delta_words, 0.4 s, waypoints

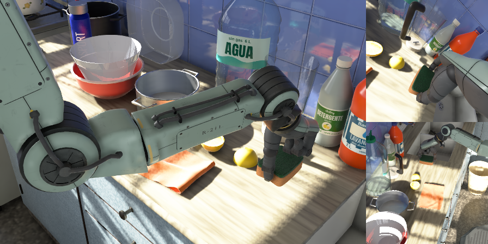R 214 555 677, 0 100 0, 68 0 73, 52, tips 19 8 149, 19 104 150, 8 54 78, -13 51 69. Camera 643, 0 55 83, 100 0 0

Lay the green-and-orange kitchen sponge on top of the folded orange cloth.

R left 90 away 40 cw 1 close 2t500501500i500500500m500499507r500498506
